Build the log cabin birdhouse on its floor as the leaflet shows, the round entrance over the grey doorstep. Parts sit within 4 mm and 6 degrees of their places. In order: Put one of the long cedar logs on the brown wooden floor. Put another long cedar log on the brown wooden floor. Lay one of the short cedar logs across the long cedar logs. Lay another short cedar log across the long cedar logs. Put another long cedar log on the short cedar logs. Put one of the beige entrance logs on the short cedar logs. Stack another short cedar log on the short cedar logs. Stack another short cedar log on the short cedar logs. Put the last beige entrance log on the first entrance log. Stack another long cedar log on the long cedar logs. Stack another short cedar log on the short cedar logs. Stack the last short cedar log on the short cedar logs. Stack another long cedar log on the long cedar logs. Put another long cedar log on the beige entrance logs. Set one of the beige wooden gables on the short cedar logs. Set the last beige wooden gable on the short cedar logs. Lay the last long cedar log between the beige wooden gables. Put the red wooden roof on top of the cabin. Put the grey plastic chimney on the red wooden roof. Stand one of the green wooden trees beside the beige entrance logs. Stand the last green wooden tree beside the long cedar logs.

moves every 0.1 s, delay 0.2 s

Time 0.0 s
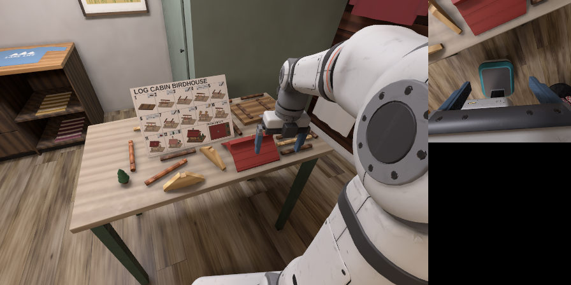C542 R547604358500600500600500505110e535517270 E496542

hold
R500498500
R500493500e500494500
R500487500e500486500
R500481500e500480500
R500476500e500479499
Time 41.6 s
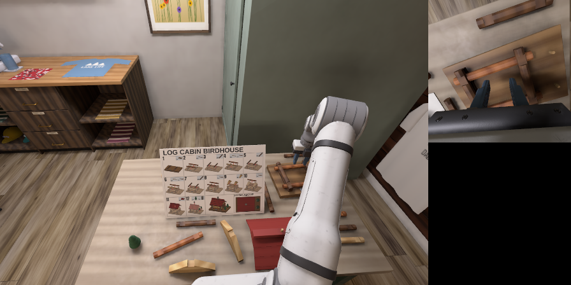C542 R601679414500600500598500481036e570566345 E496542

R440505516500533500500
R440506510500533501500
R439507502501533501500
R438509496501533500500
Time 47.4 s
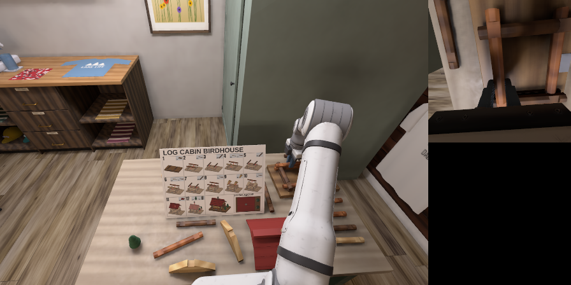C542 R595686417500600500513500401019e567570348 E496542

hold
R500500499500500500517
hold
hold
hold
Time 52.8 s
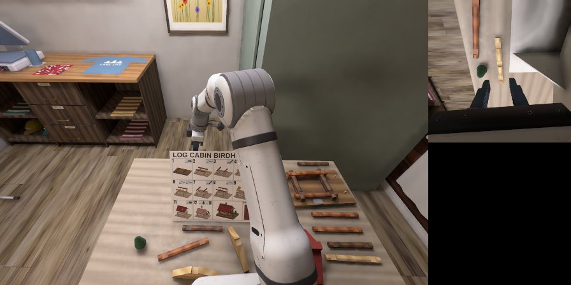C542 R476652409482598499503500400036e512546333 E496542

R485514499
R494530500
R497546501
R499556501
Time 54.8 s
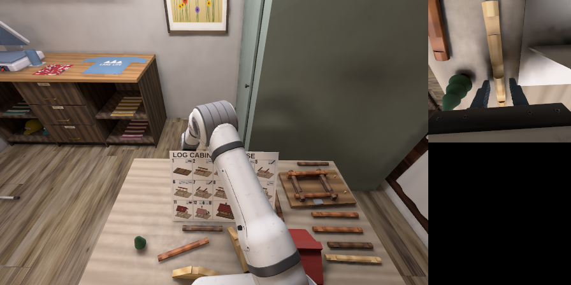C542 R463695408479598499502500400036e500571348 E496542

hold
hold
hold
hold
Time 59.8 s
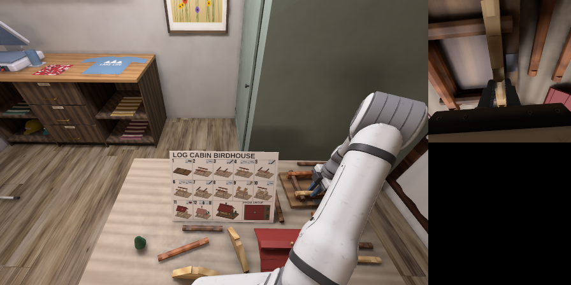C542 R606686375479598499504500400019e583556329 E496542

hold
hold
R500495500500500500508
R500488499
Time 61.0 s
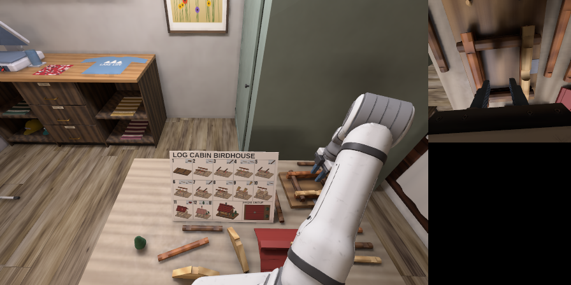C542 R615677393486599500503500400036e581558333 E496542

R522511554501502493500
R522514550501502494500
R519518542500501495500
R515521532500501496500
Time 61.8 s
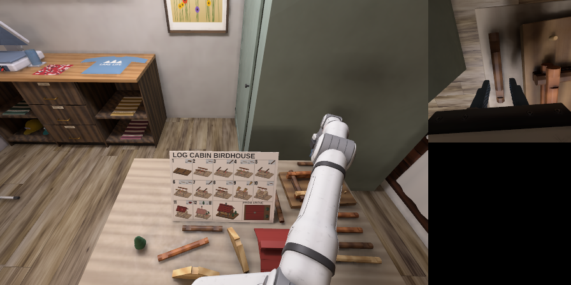C542 R630688427499600500498500400036e585600351 E496542

hold
hold
R500505499
R500510499
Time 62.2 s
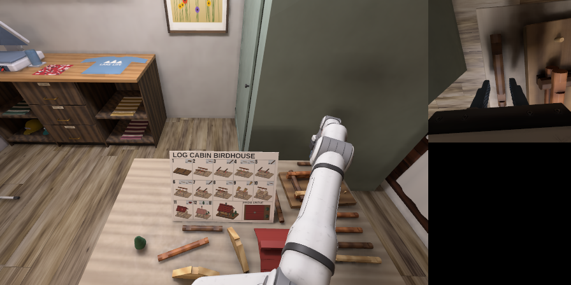C542 R630690428500600500498500400036e585603352 E496542

R500514500
R500514501
R500511500
R500508499500500500474
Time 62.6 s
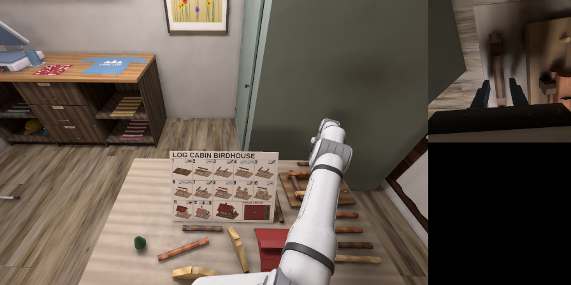C542 R630694428500600500498500400036e585605352 E496542

hold
R500501500
hold
hold
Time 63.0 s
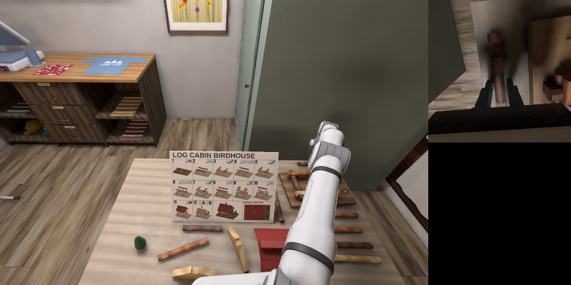C542 R630697428500600500498500400021e585608352 E496542

hold
R500498500
R500491500
R500482499500498500500
R497470496500490500500
R494463492500482500500
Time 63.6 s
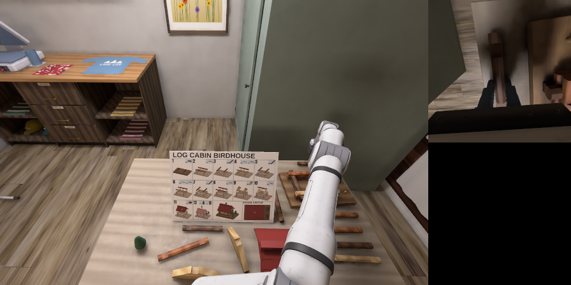C542 R630696428500600500498500400019e585607352 E496542

R489463487500476500500
R484470481500473500500
R480478477500471500500
R479484473499470500500
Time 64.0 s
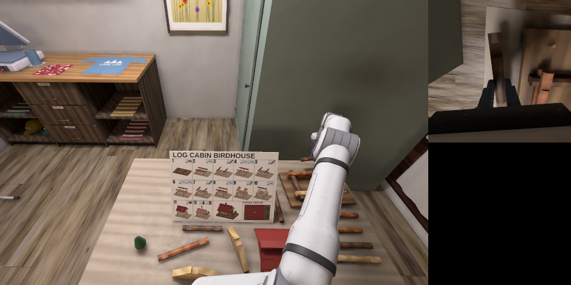C542 R628682425500600501521501402019e584591350 E496542

R478491472499470500500
R478496473499470500500
R478499473499471500500
R478500473500471500500
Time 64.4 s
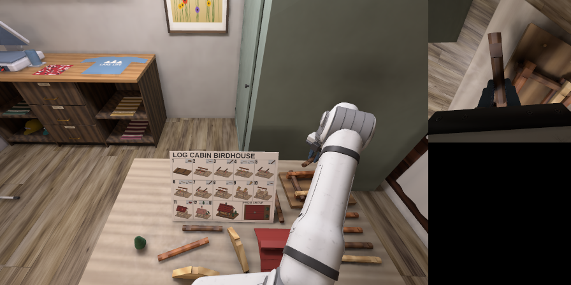C542 R619675414500600501560500420019e579571344 E496542

R477500472500470501500
R476500471499470501500
R476500471499471500500
R476501471500472500500
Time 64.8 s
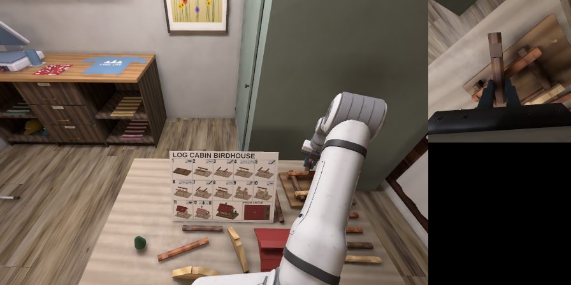C542 R610676403500600501588500452019e574560338 E496542

R477502473500476500500
R480502476500481500500
R485503483499487500500
R491504489499492500500
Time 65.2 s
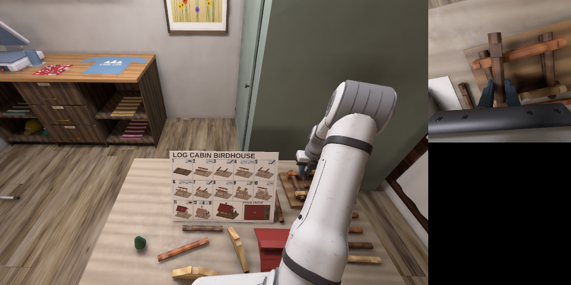C542 R600676391500600501600500490019e569551333 E496542

R497503495500496500500
hold
R500500500
hold
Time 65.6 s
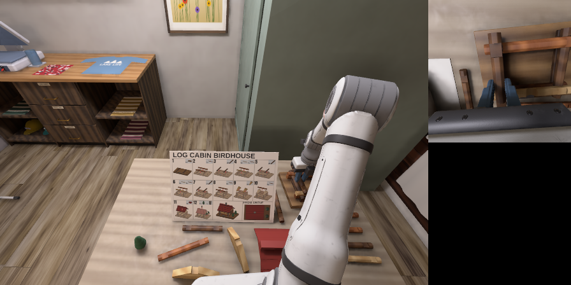C542 R595678386500600500600500505019e567549331 E496542

R500500500
hold
R500503500
R501509500
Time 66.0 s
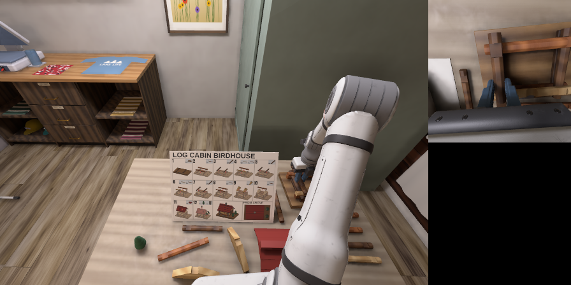C542 R595678386500600500600500505019e567549332 E496542

R501513500
R500512499
R500509499
R500506500
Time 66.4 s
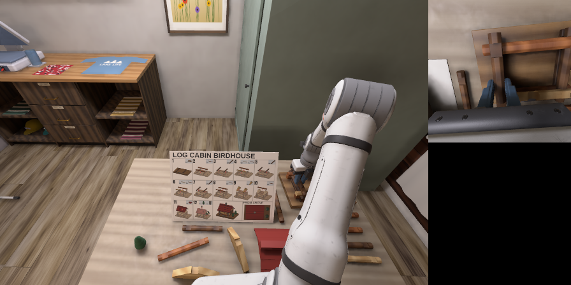C542 R595682386500600500600500504019e568550333 E496542

R501504501
hold
R500501500
hold
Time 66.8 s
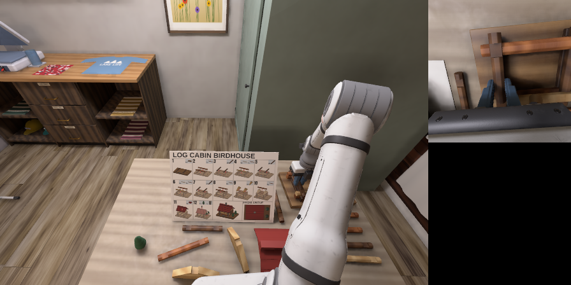C542 R596684386500600500600500504019e569552334 E496542

hold
R500501500500500501515
R500501500500500501509
R500501500500500500500
hold
R500494499500500500508
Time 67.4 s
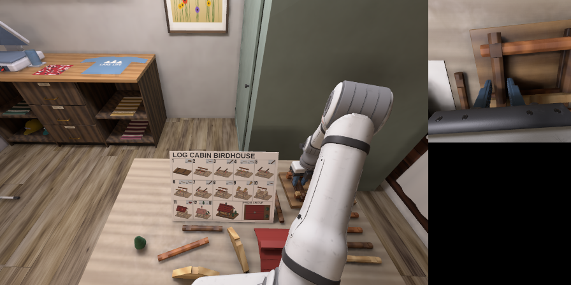C542 R595684386499600500600501504028e569553334 E496542

R500486499
R497479493500498500500
R492476481500494500493
R488479466500489500500
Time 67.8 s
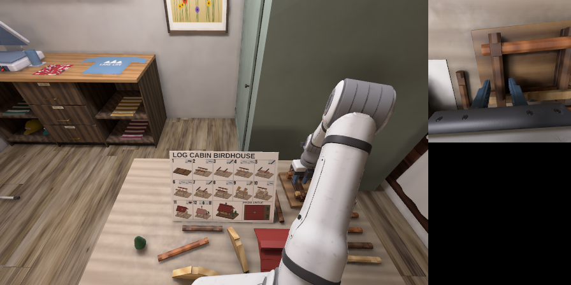C542 R595680386500600500600500504036e569551333 E496542

R484486452500485500500
R480493443500483500500
R477499439500482500500
R473503443499481500500
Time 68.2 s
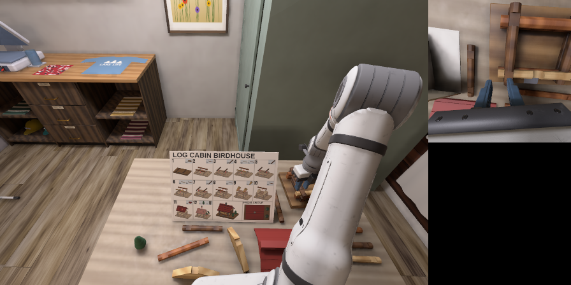C542 R590673370500600500598500522027e565540323 E496542

R469505452499481500500
R463506462499481500500
R457507469500481500500
R453507477500481501500
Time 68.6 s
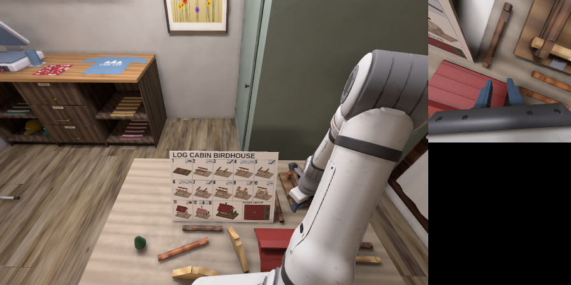C542 R578674348500600500588500547027e559532313 E496542

R450507485500480501500
R445508492499479500500
R440509498499477500500
R436510502500477501500
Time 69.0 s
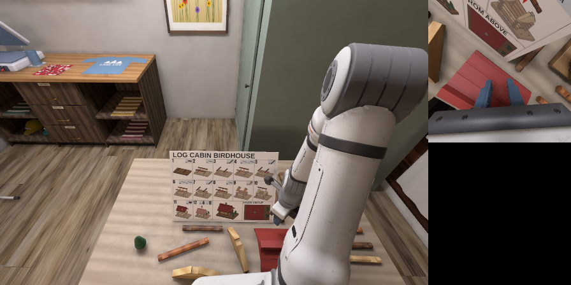C542 R557677340500600500571500570027e551530313 E496542

R434512503500477501500
R433512503500477501500
R432511504500478500500
R434509504500479500500
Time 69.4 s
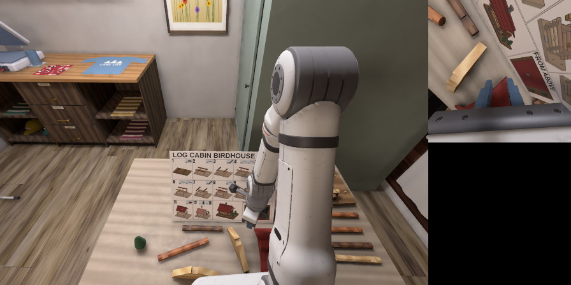C542 R531682340500600500544500590027e534532319 E496542

R435509503500480501500
R441509502500483501500
R449509502500487501500
R462508502500491501500
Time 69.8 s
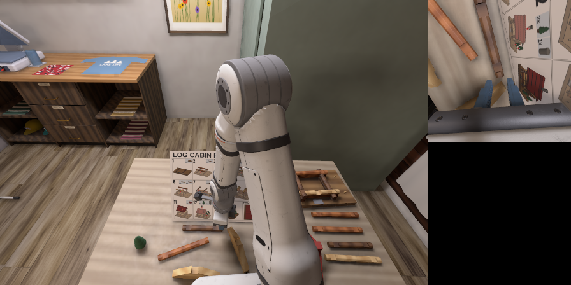C542 R504686341501600500515500599027e514536322 E496542

R476508502500495501500
R488506501500498501500
R495503501
hold
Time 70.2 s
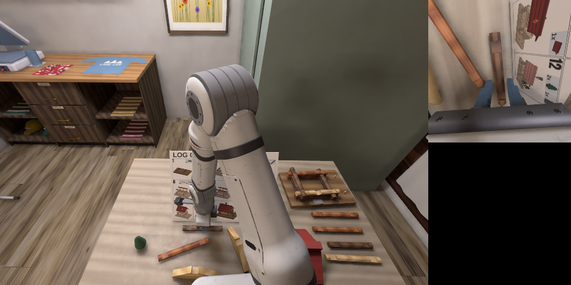C542 R491689342500600500503500600027e502540322 E496542

hold
hold
R501504499
R502509499
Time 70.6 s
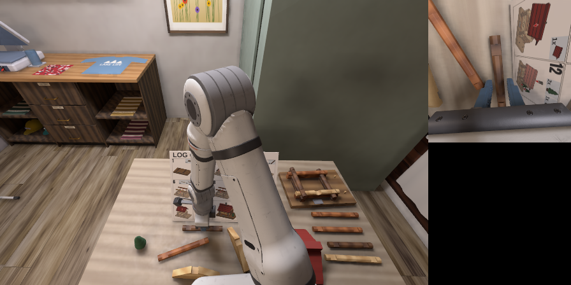C542 R490690342500600500503500600027e501541323 E496542

R502514500
R501515501
R500512500
R499508499500500500483
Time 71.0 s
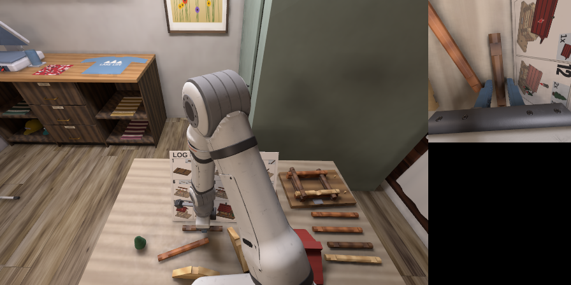C542 R490694342500600500503500600027e500543325 E496542

hold
R500501500
hold
R500498500
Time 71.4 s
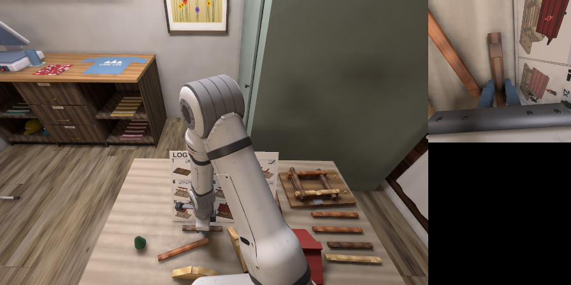C542 R490697342500600500503500600019e498547328 E496542

R500492500
R503485500
R516480500500502500500
R531479500500505500500
R547479500500509500500
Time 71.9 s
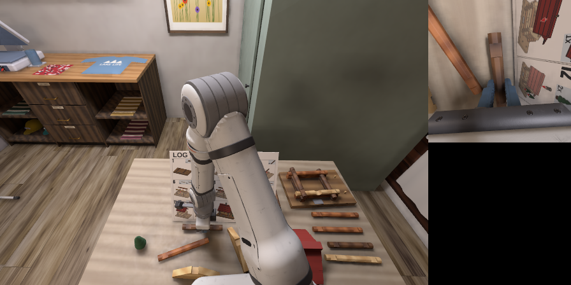C542 R491694342500600500503500600019e500544326 E496542

R557480498500512500500
R562480497500513499500
R563479498499514499500
R562480499499515499500
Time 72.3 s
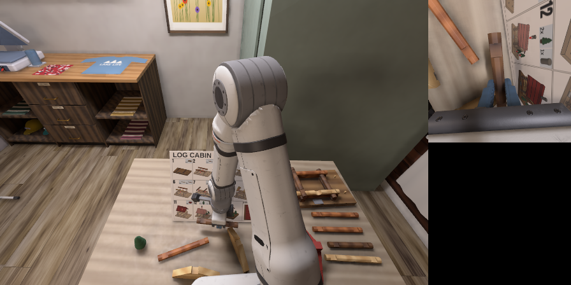C542 R508685342499600500515500599019e515536322 E496542

R561481499500515499500
R562482499500516499500
R563482499500516499500
R563482499500517499500
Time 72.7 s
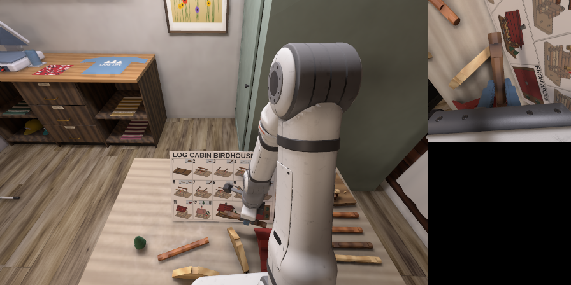C542 R534677341499600500535500594019e534529314 E496542

R563481499500517499500
R562481499499518499500
R561482500499518499500
R560483504500518499500
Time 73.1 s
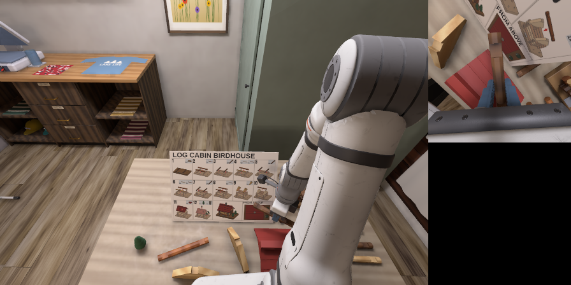C542 R560669340499600501557500582019e548525305 E496542

R559483508500517499500
R557484513499516499500
R555485519499516499500
R552487529500517499500
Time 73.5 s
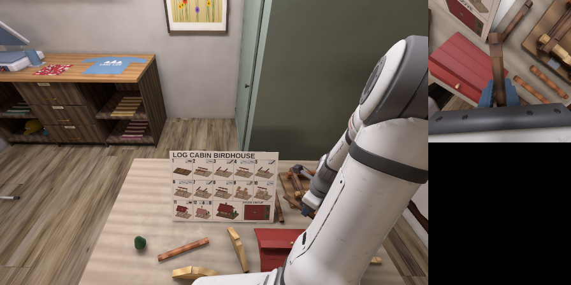C542 R584662341499600501576500565019e557525299 E496542

R549488538500517499500
R544491546500516500500
R538494550500515500500
R532498549500514499500
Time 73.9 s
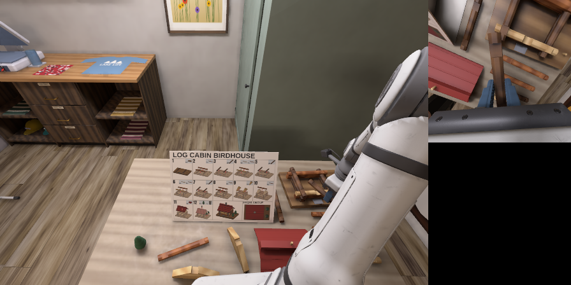C542 R606656352500600500589501546019e566529304 E496542

R528502545501513499500
R524509542501512500500
R521516538501510500500
R518526532500509499500
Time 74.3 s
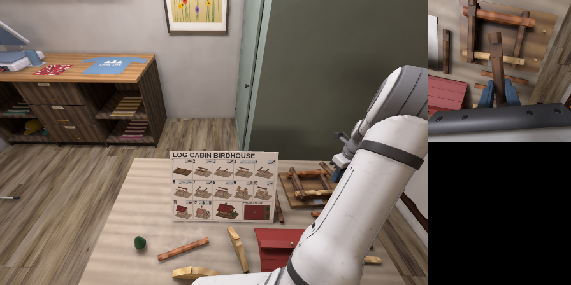C542 R621655372500600500597500526019e574539315 E496542

R514532525500509499500
R509537516501508500500
R505536510501507500500
R503528504
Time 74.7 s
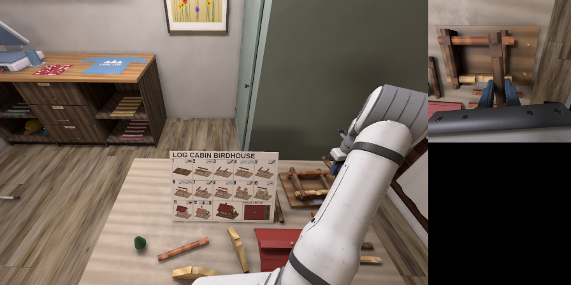C542 R629665385500600499599500512019e582552326 E496542

R501518502500502499500
R500508500
R500502499500501500500
hold
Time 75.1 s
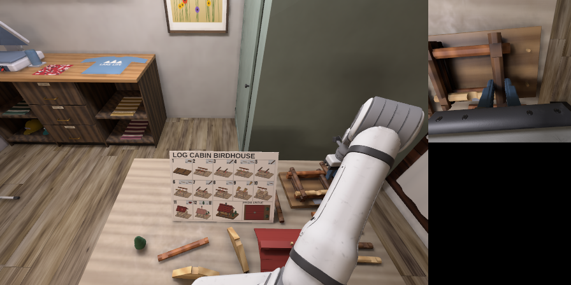C542 R630677388500600500600500505019e585560331 E496542

hold
R500506500
R500513500
R500514500
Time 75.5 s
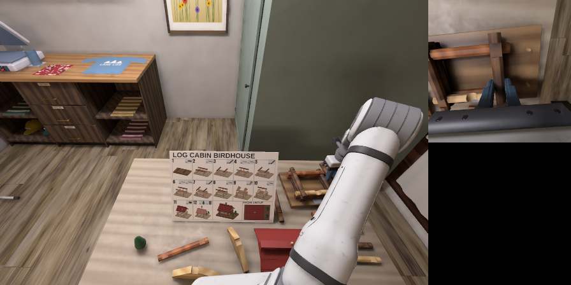C542 R630678388500600500600500504019e585560331 E496542

R500511500
R500507499
R500505499
hold
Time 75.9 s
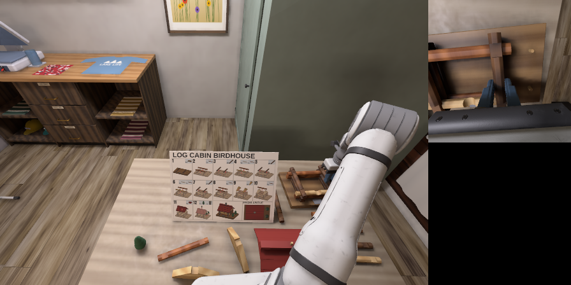C542 R630683388500600500600500504019e587563333 E496542

R500501500
R500501500500500500500
hold
hold
R500501500500500500514
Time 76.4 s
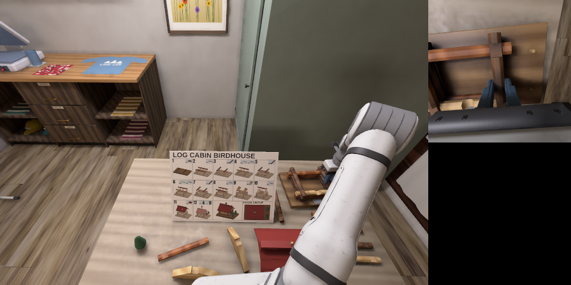C542 R630684388500600500600500504019e587564333 E496542

R500501500500500500509
hold
hold
R500498500500500500508
R500492499
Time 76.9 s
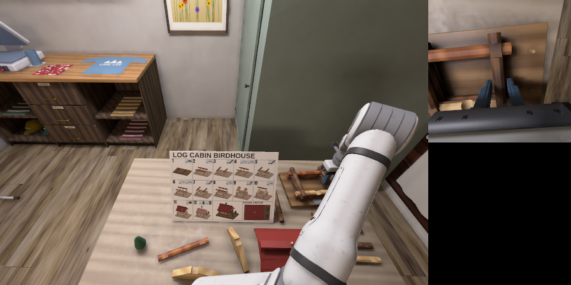C542 R630684388500600500600500504028e587564333 E496542

R499484496500502500500
R497480485500508500500
R496481473500514500500
R494489461500522500500
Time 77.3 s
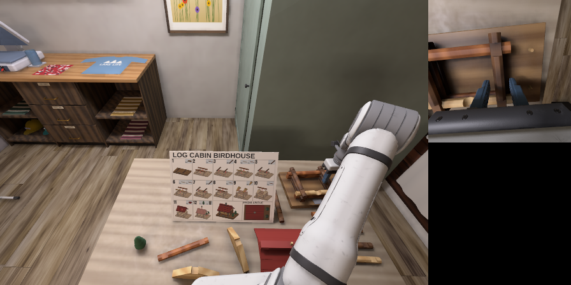C542 R630681387500600500600500503036e586562332 E496542

R493497453500528500500
R492503451500530500500
R492506453500531500500
R492509456500531501500
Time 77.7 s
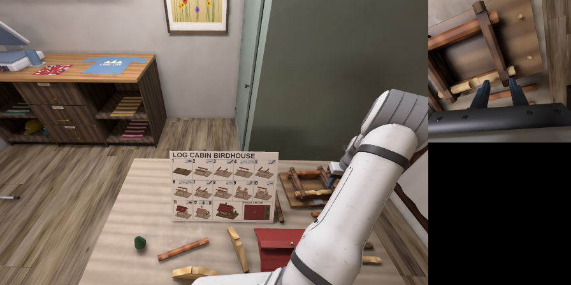C542 R628676373500600500597500474036e584551323 E496542

R492510458499531501500
R492510458499531500500
R492509457500531500500
R492510456500531500500
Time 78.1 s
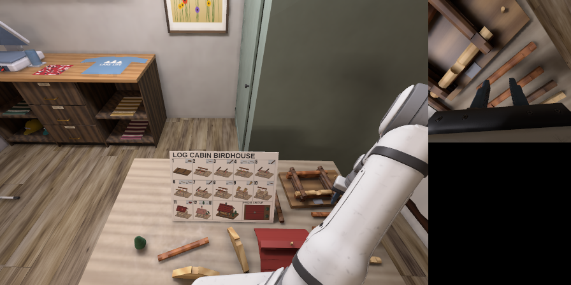C542 R624679354500600501575501434036e585546315 E496542

R493510455500531500500
R492511453499531500500
R492511452499530500500
R492510456500525500500
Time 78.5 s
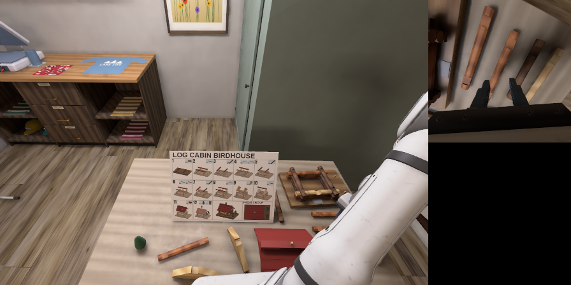C542 R621684336500600501539501408036e587543308 E496542

R493509462500520500500
R495508474500514500500
R497507485499508500500
R498505494
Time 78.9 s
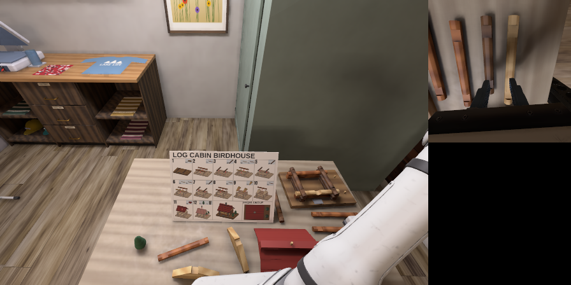C542 R617688317500600501502501400036e591542301 E496542

R499502498
R500500500500500500500
hold
hold
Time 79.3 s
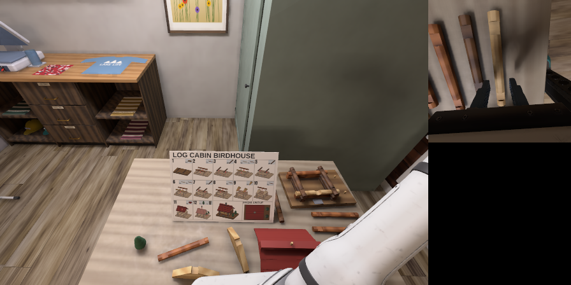C542 R616690313500600500495500400036e592542299 E496542

R500505500
R500510500500501500500
R500513500
R500514500
